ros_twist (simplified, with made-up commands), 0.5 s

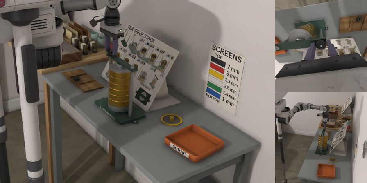R 647 203 256, 0 0 -100, -7 100 0, 39. Base. Camera -329 -1234 959, 55 70 -46, 80 -60 5

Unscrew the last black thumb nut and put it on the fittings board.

twist: {linear: {x: 0.000, y: -0.001, z: 0.000}, angular: {x: 0.00, y: 0.00, z: 0.36}}
gripper: {position: 0.019}
cmd_vel: {linear: {x: 0.000, y: 0.000}, angular: {z: 0.000}}
